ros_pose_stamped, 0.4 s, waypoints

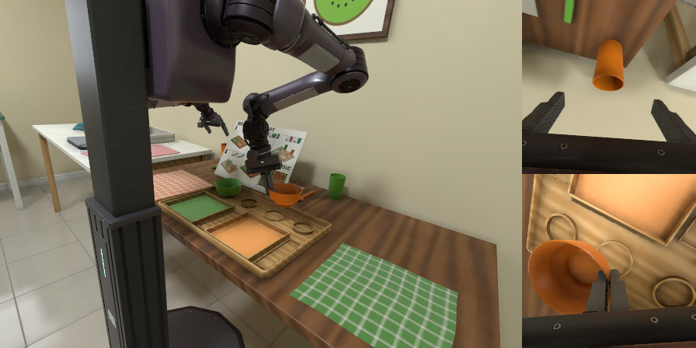R 301 -122 103, 14 -26 -96, -47 83 -29, 4. L 593 505 180, 62 16 -77, -25 97 -1, 110. Base. Camera -315 -597 415, 73 61 -31, 66 -75 7
right_pose: {position: {x: 0.3008, y: -0.1223, z: 0.1027}, orientation: {x: -0.251, y: 0.956, z: -0.144, w: 0.038}}
right_gripper: {position: 0.0035}
left_pose: {position: {x: 0.5926, y: 0.5045, z: 0.1804}, orientation: {x: -0.119, y: 0.932, z: 0.040, w: 0.339}}
left_gripper: {position: 0.1100}
base: {forward: 0.0000, left: 0.0000, turn_left: 0.000}

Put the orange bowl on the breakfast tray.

right_pose: {position: {x: 0.2929, y: -0.1022, z: 0.0994}, orientation: {x: -0.252, y: 0.957, z: -0.142, w: 0.038}}
right_gripper: {position: 0.0000}
left_pose: {position: {x: 0.5926, y: 0.5037, z: 0.1805}, orientation: {x: -0.119, y: 0.932, z: 0.041, w: 0.339}}
base: {forward: -0.0001, left: 0.0001, turn_left: 0.000}
